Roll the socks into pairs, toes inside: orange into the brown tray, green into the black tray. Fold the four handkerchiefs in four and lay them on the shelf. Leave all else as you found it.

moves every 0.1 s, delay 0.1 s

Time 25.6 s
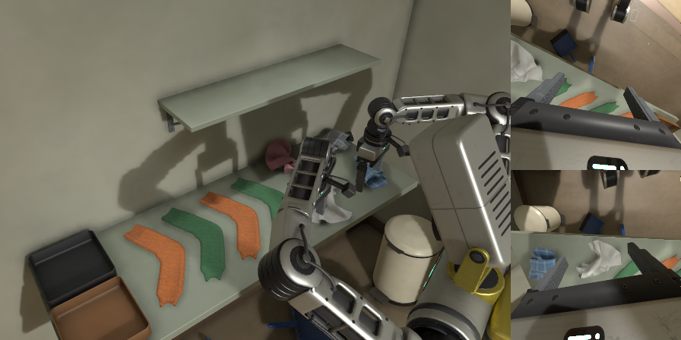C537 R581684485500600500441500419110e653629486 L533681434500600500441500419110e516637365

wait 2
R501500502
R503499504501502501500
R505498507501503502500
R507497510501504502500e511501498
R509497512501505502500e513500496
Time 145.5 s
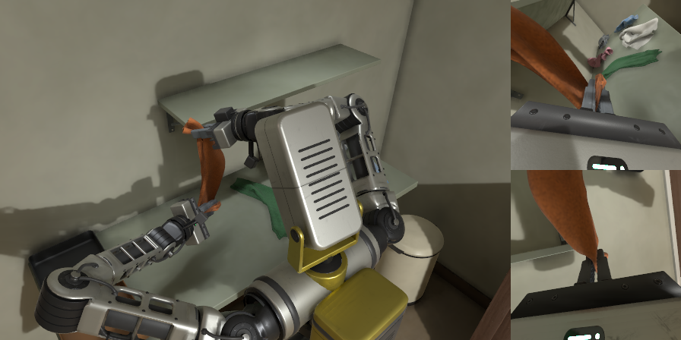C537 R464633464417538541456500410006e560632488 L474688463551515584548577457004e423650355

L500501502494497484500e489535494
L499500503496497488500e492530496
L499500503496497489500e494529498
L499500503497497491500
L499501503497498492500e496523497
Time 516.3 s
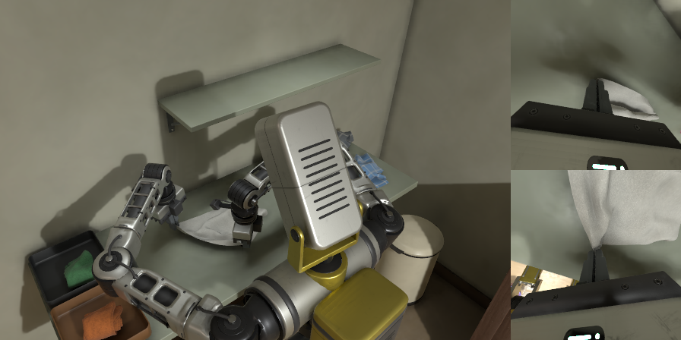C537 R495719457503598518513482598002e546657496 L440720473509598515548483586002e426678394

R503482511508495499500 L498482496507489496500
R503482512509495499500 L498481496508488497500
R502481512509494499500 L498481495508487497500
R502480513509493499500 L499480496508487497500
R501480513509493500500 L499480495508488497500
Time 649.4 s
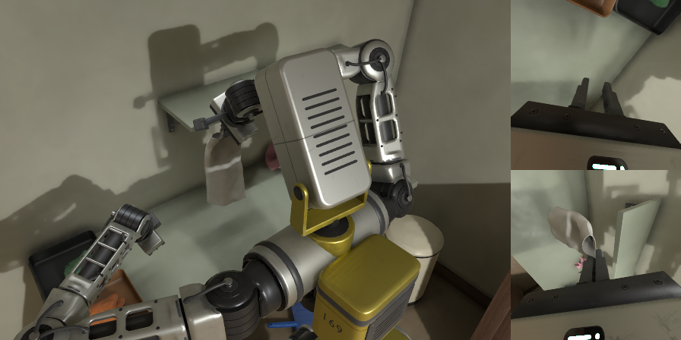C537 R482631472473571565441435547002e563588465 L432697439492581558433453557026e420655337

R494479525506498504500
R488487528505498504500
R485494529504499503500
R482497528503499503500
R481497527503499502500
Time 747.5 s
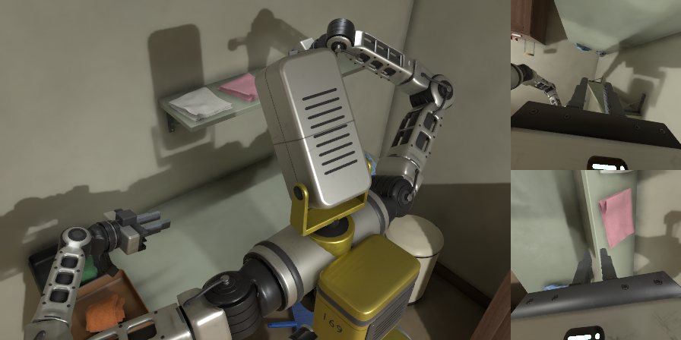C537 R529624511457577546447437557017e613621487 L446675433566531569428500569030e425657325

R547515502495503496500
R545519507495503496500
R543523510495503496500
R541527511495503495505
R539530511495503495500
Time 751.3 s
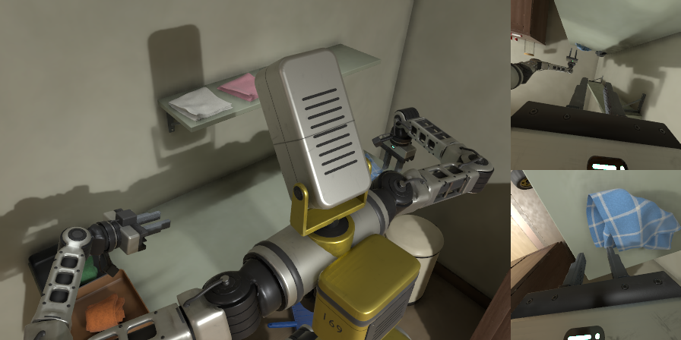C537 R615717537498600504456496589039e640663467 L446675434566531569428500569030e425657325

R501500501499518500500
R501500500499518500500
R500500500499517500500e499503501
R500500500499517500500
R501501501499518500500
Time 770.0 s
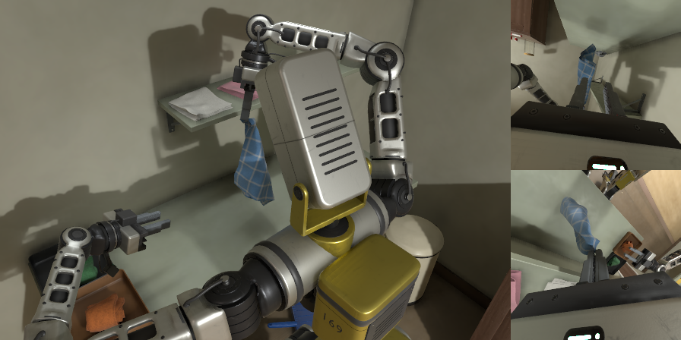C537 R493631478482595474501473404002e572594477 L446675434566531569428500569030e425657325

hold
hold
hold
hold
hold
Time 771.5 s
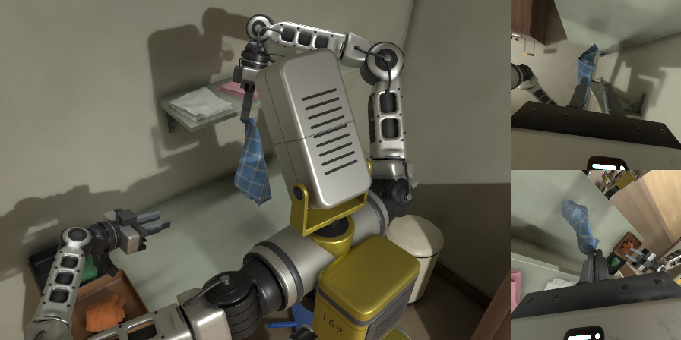C537 R493631478482595474501473404002e572594477 L446675434566531569428500569030e425657325

hold
hold
hold
hold
hold
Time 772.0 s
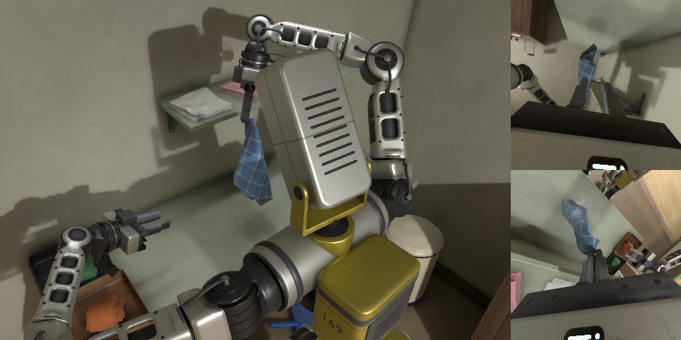C537 R493631478482595474501473404002e572594477 L446675434566531569428500569030e425657325

hold
hold
hold
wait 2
R500500500500497500500
R500500500500493500500
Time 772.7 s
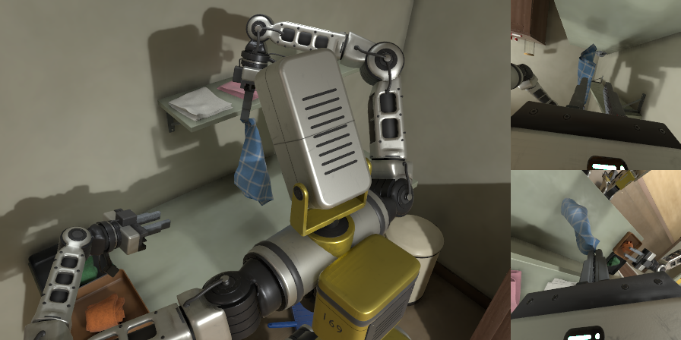C537 R493631478483595473502473404002e572594477 L446675434566531569428500569030e425657325

R499500500500488499500
R498500501501485499500
R498500501501484500500
R499500500501484500500 L501500500
R499500500501484500500 L503500502
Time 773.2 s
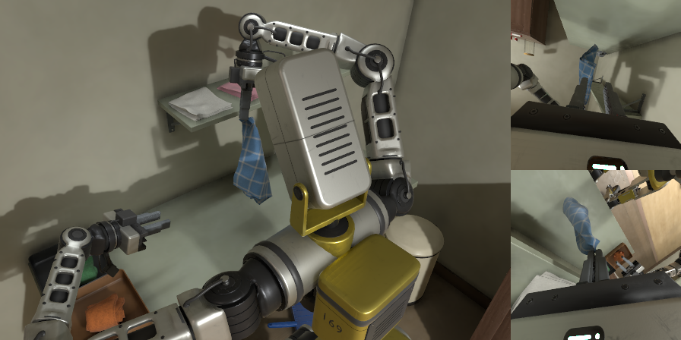C537 R493631478492595471531475408002e566597479 L446675434566531569428500569030e425657325

R499500500500485500500 L506500504
R499501501500485500500 L510500506
R499501501501484500500 L513500508499499500497
R499500500501484500500 L513499509
R499500500501484500500 L513499509
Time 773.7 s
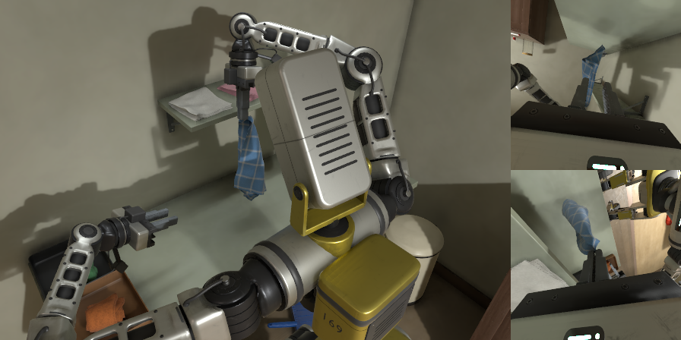C537 R492631478501596471557476422002e560599480 L452675438565531569427500568027e424657328

R499500500501484500500 L513500509500500501500
R499500500501484500500 L514500509
R499500500502484500500 L514500509500499500500e497498506
R498500500501485500500 L514500508500499500497e497496509
R498500500501485500500 L513499508
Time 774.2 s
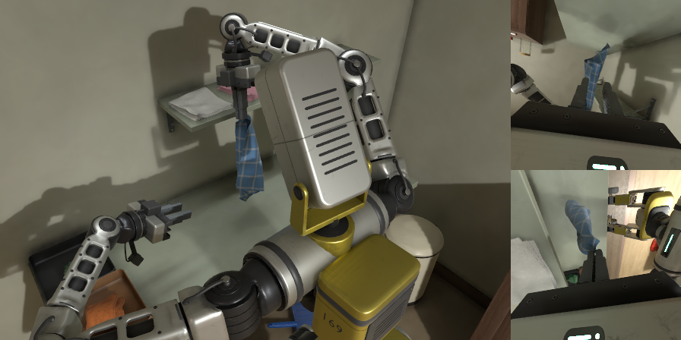C537 R491631479510596474578477442002e554600479 L460675443564532569427500568024e422657332

R499500500501484500500 L513499509
R499500500501484501500 L514500509499499501500
R499501500501484501500 L514500509
R499500500502484501500 L514499509
R499500500502485501500e496496494 L513499509500500500497
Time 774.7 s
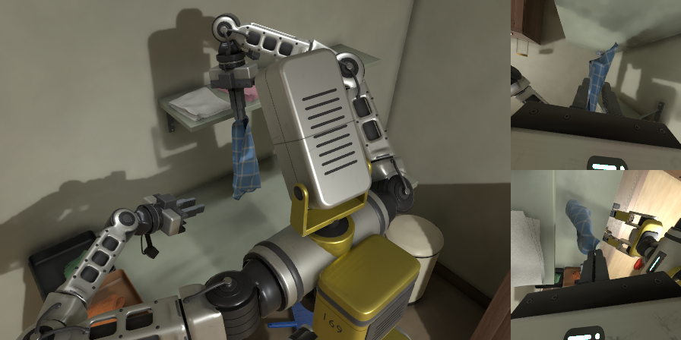C537 R491631479515597480592479466002e550601479 L467675448563533570426500567024e420657338

R499500500501485501500 L513500508
R499499500501484501500e497495494 L513500508500499500500
R499500500501484501500 L513500509
R499500500501485501500 L513500509499499501500
R499501500501488501500e498498496 L511500507
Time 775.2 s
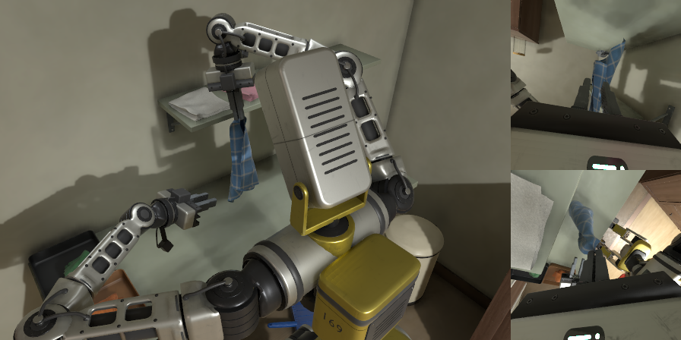C537 R490631478518598487598481494002e549600476 L474675453562534570425500566021e419655345

R499500500501491501500 L508499505500500500500
hold
hold
R500500500500500500500
R500500500
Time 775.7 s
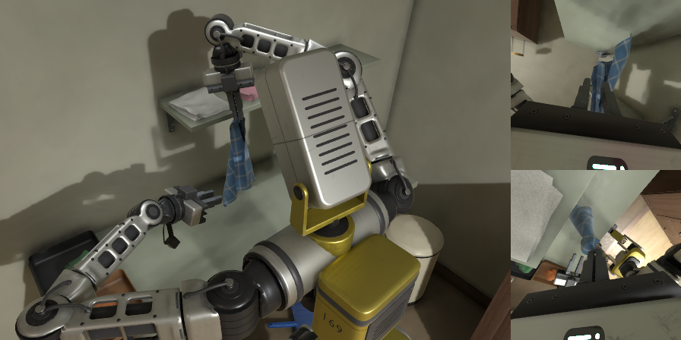C537 R490631478518598489598482503002e548599475 L476675454562534570425500566021e418655347

hold
hold
hold
hold
hold
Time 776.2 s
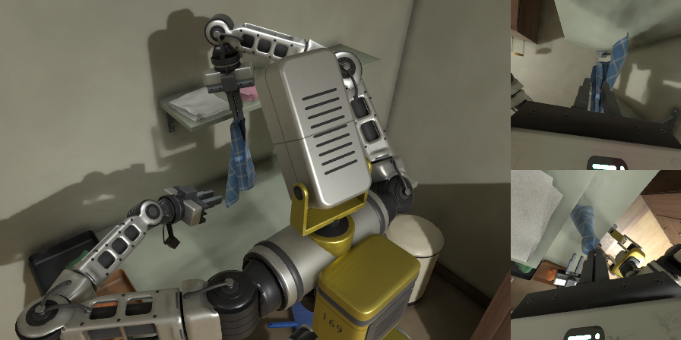C537 R490631478518598489598482502002e548599475 L476675454562534570425500566021e418655347

hold
hold
hold
hold
hold
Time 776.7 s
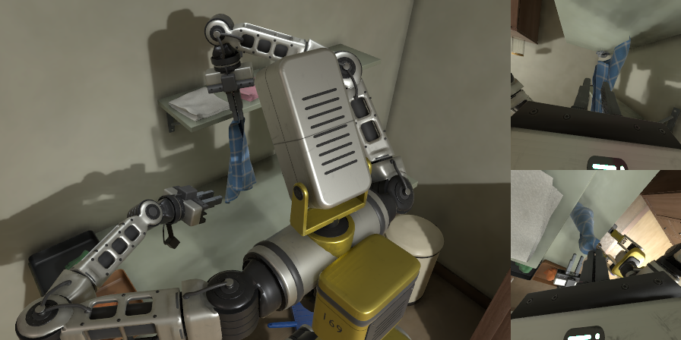C537 R490631478518598489598482502002e548599475 L476675454562534570425500566021e418655347

hold
hold
hold
hold
hold
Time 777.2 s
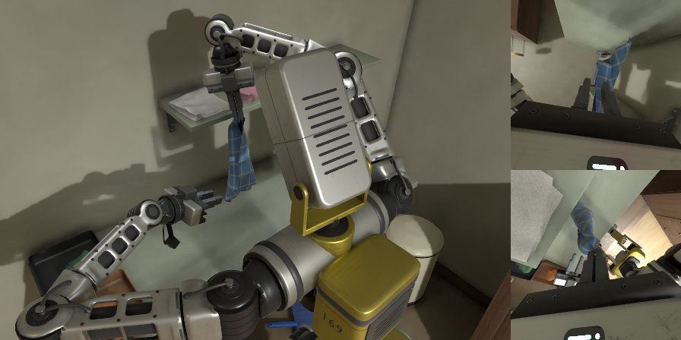C537 R490631478518598489598482502002e548599475 L476675454562534570425500566021e418655347

hold
hold
hold
hold
hold
hold
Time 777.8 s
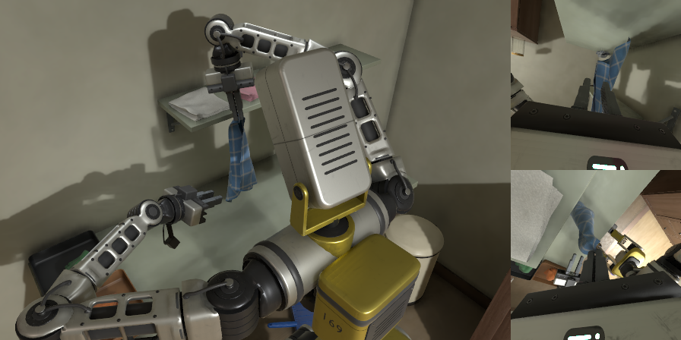C537 R490631478518598489598482502002e548599475 L476675454562534570425500566021e418655347

hold
hold
hold
hold
hold
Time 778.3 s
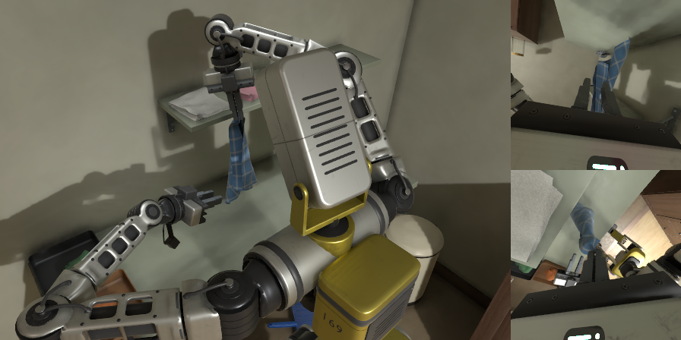C537 R490631478518598489598482502002e548599475 L476675454562534570425500566021e418655347

hold
hold
hold
hold
hold
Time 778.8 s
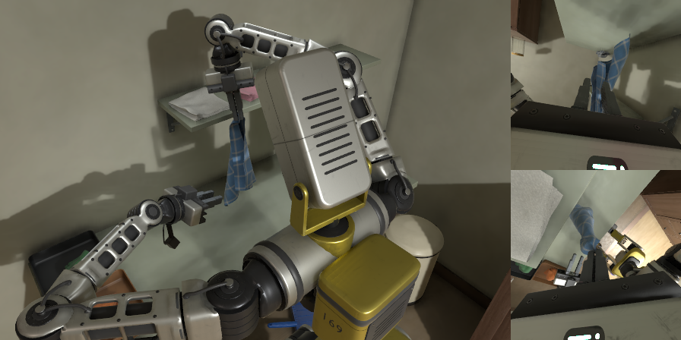C537 R490631478518598489598482502002e548599475 L476675454562534570425500566021e418655347

hold
hold
hold
hold
hold
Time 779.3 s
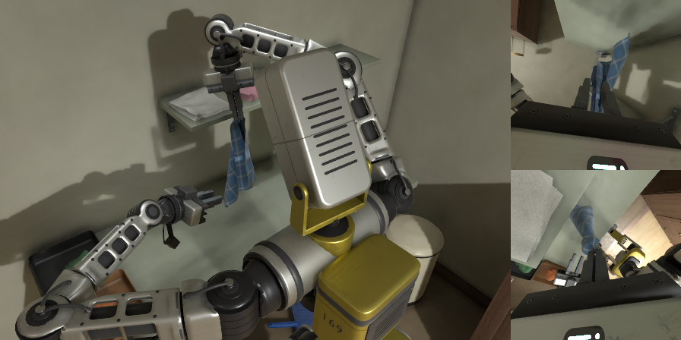C537 R490631478518598489598482502002e548599475 L476675454562534570425500566021e418655347

hold
hold
hold
hold
hold
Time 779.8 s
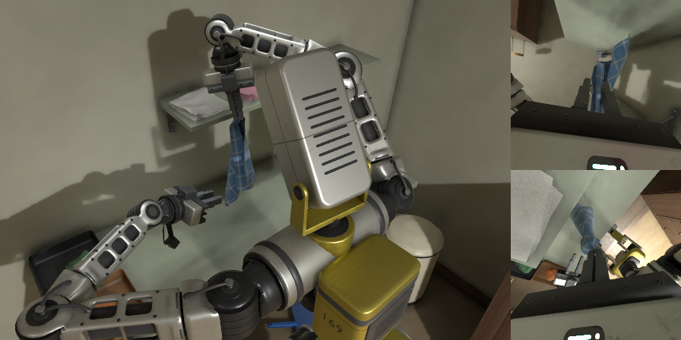C537 R490631478518598489598482502002e548599475 L476675454562534570425500566021e418655347

hold
hold
hold
hold
hold
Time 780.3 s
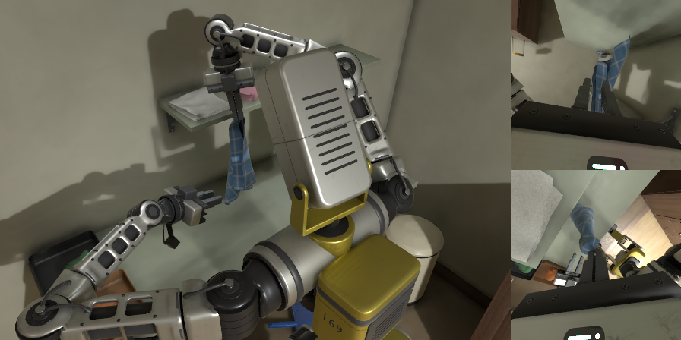C537 R490631478518598489598482502002e548599475 L476675454562534570425500566021e418655347

hold
hold
hold
L504502504
L508503509501500499500
L511504514503500497500
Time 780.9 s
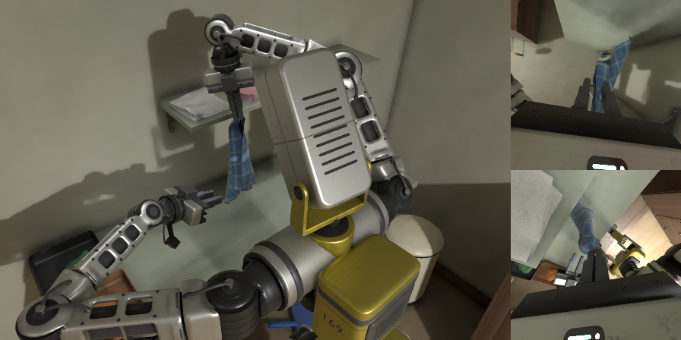C537 R490631478518598489598482502002e548599475 L477675455563534570425500567021e418655349

L514506517503500497500
L515506518503500497500
L516506518503500497500
L516506518504500497500e501505523
L515506518503500497500e502505523
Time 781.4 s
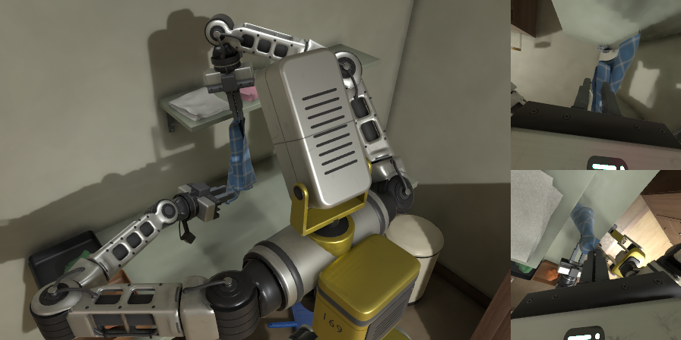C537 R490631478518598489598482502002e548599475 L486679466565525572426500567021e418659362

L512504514503499498500e503507518
L508503510502499499500e502507511
L504502505501500499500e501503506
Le501501503
hold
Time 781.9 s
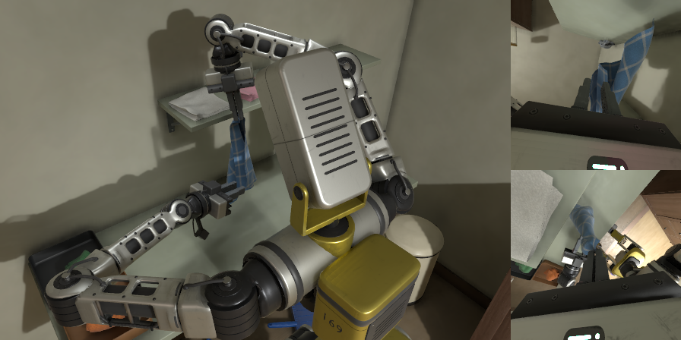C537 R490631479518598489598482502002e548599475 L490680471565521573425500567021e419662368

hold
hold
hold
hold
hold
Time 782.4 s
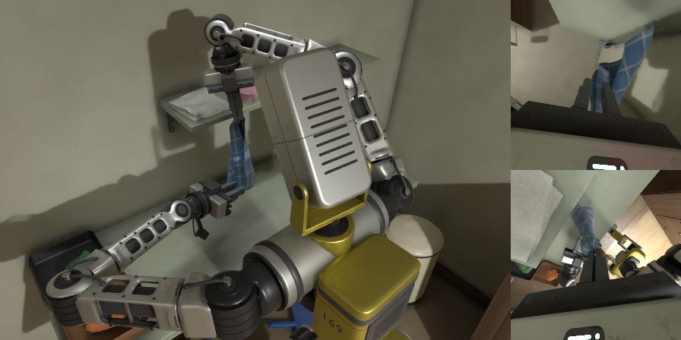C537 R490631478518598489598482502002e548599475 L490680471565521573425500567021e419662368

hold
hold
hold
hold
hold
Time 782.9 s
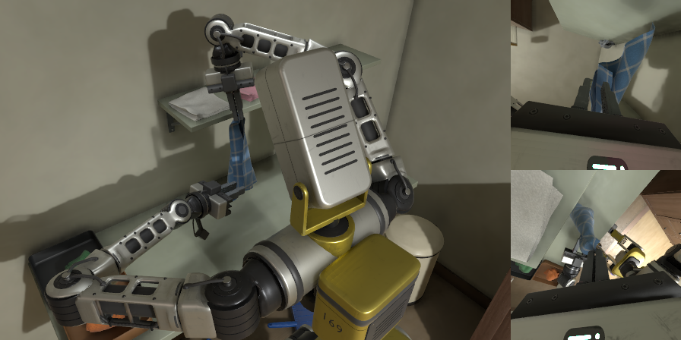C537 R490631478518598489598482502002e548599475 L490680471565521573425500567021e419662368

hold
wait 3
L503500501
L506501502
L508502503
L509503504
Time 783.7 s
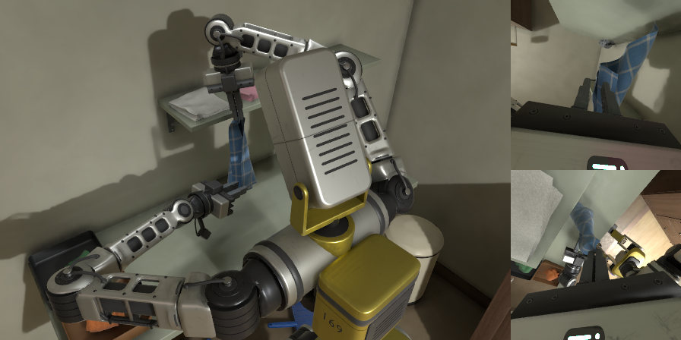C537 R490631478518598489598482502002e548599475 L492681472565521573425500567021e419661370

L508502505
L507502505
L507501505
L505501504
L503501502
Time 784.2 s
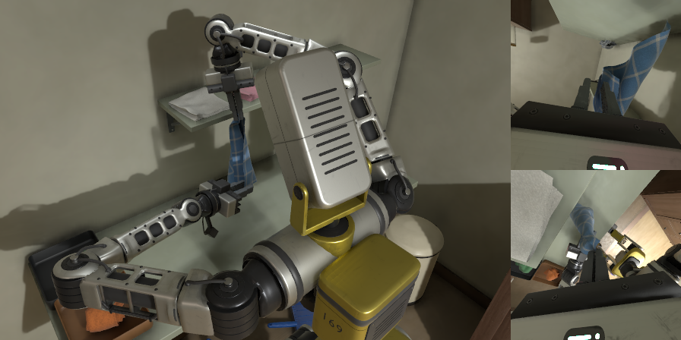C537 R490631479518598489598482502002e548599475 L496682474565521573425500567021e420658375

hold
L500500500
hold
hold
hold
L502499499500500500493
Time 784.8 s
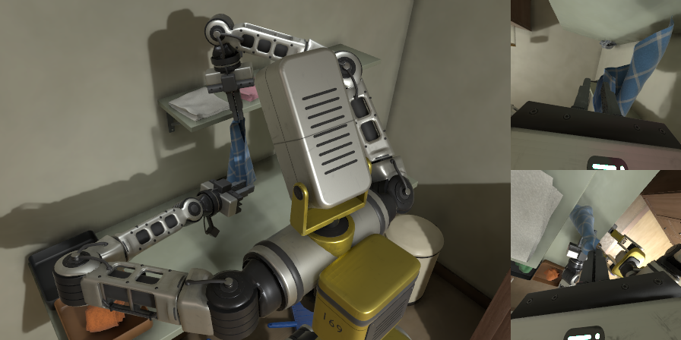C537 R490631478518598489598482502002e548599475 L496682474565521573425500567021e420658376

L503499499
L504500501
L505500503
L506501504
L505501504
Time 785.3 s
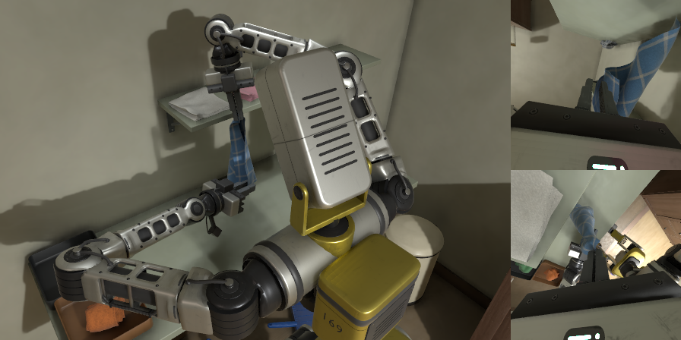C537 R490631478518598489598482502002e548599475 L498682475565521573425500567014e420656378

L503500503
hold
hold
hold
hold
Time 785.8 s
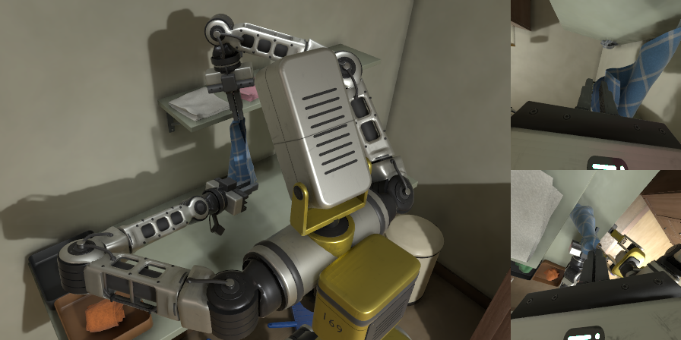C537 R490631478518598489598482502002e548599475 L499682476565521573425500567014e421655380

hold
hold
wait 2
L500501501500500500493
L500501502500500500493
L500500502500500500493
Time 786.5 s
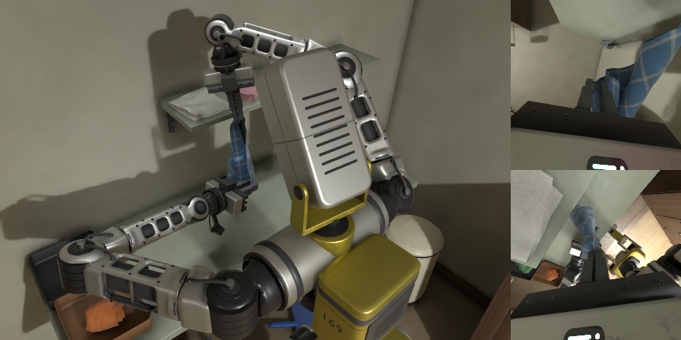C537 R490631478518598489598482502002e548599475 L499682476565521573425500567004e421655380

L500500501500500500495
hold
hold
hold
hold
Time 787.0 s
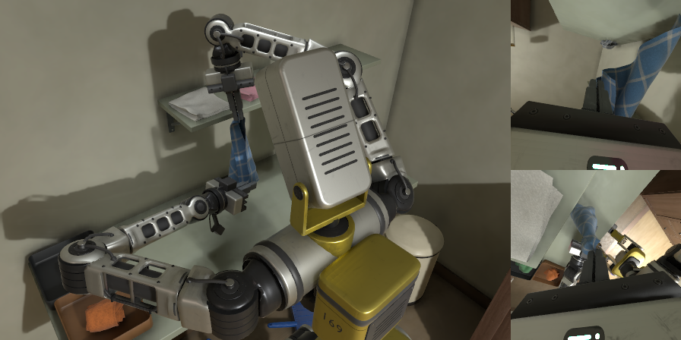C537 R490631478518598489598482502002e548599475 L499682477565521573425500567002e421656380

hold
hold
hold
hold
hold
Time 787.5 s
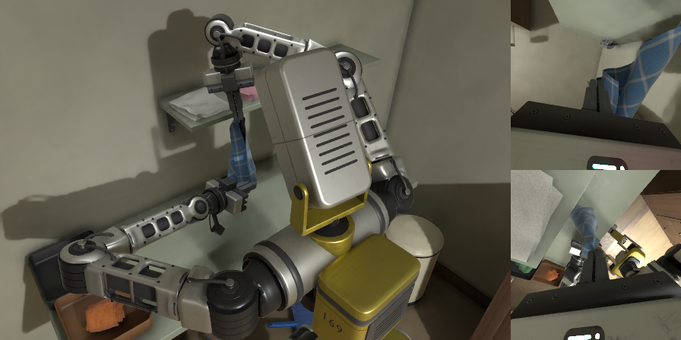C537 R490631478518598489598482502002e548599475 L499682477565521573425500567002e421656380

hold
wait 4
Le500500500
Le500500500
Le499512496
Le500522495
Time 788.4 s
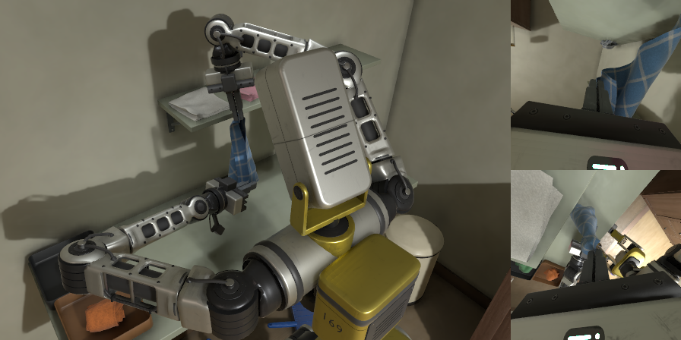C537 R490631479518598489598482502002e548599475 L499682477565521573426500567002e421657380

L499500500e501530493
Le503531494
L501500500e505531495
L499500499e505527494
R501502499501500501500 L494500496500500501500e501512492
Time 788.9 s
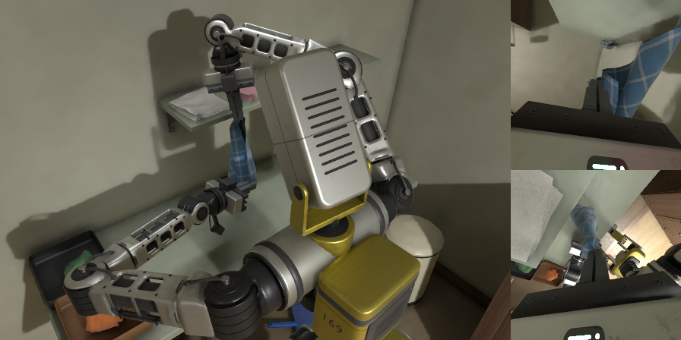C537 R490631478518598489598482502002e548599475 L499682476565521573425500567002e423673377

R502503498503500503500 L488500491500499502500
R502504498504500505500 L482498487500499503500
R502505497504501506500 L479497484499498504500
R502506497505501506500 L477498484499498506500
R502506497505501506500 L477497485499498507500
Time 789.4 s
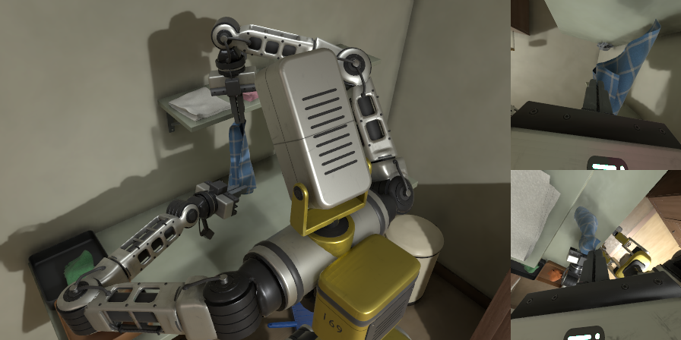C537 R491634477509600496600491501002e556596476 L489681469561526575424495564002e420670365

R501506498506501507500 L477496485499497508500
R501507499506500507500 L477496485499496509500
R501507499506500508500 L477494485499496511500
R500508500507501508500 L477493486499495513500
R500508500507501508500 L479493488498494514500
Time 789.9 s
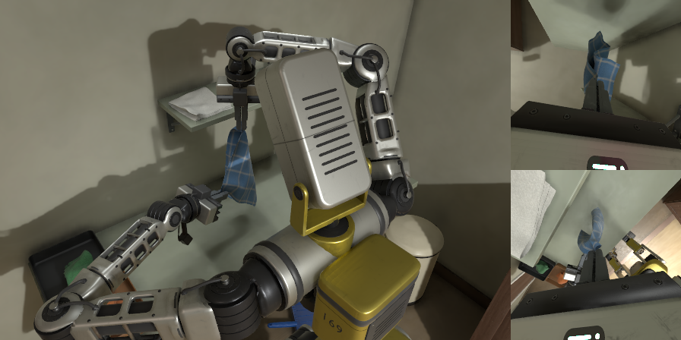C537 R492638477496600507600504499002e566595477 L477679461551537578421483559002e418663353

R500508500506501508500 L480492490498494514500
R500507500506501507500 L482492491498494514500
R499507500506501507500 L483492491498495515500e500485493
R499507499506501507500 L483491492498494515500e500483494
R500507500506501507500 L485491492499494515500
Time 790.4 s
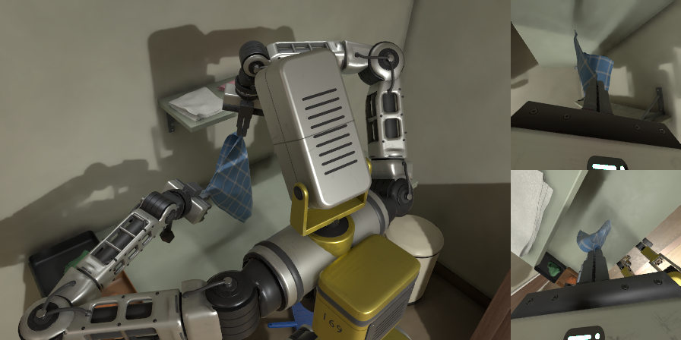C537 R491642476482597519598519499002e573594477 L467674455530552580423464552002e418654347

R500507500506501508500 L485491493499494515500
R499507499506500508500 L485490493498494514500
R498507500506500507500e507505505 L486490493498494514500
R497507500506501507500e504508507 L487490494498494515500
R497507501506501507500e504504503 L487489495498494515500
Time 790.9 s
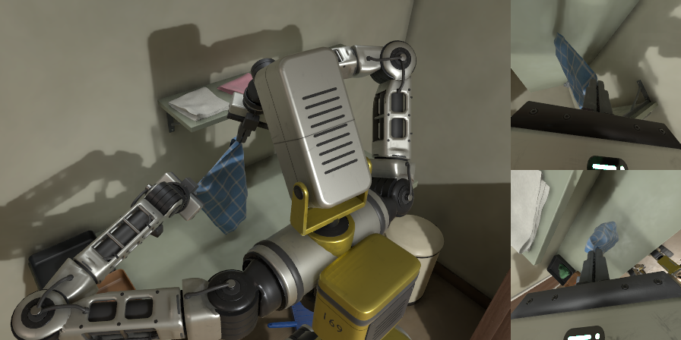C537 R491646476469590530594533501002e578595478 L459669451504559581430445545002e418648348

R497507501506501507500 L488489494498494514500
R496507500506501507500 L488489495498494514500
R496508500506501507500e500503504 L488490496498495515500
R496508501506501507500e499505507 L489491496498495515500
R495508501507501508500e499502502 L489491496498494515500
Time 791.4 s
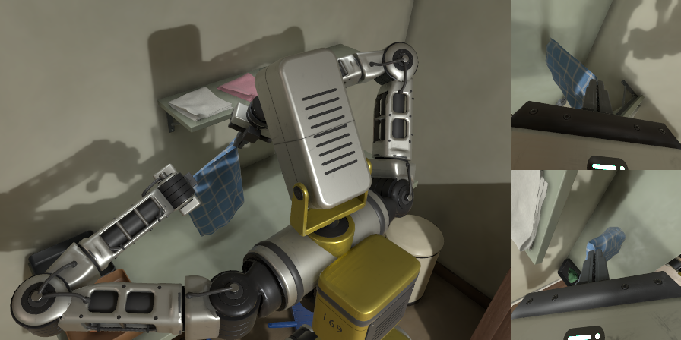C537 R488650476457581541589545503002e579596479 L452663448479560577443428540002e418642352

R495508501507501508500e498498498 L489491496499493514500
R495509501507501508500e496499499 L490491496499494514500
R494510502507501508500e492503504 L490492497498494515500
R494509501507501508500e490505506 L491494498498494514500
R496507501506501507500 L493495499498496510500
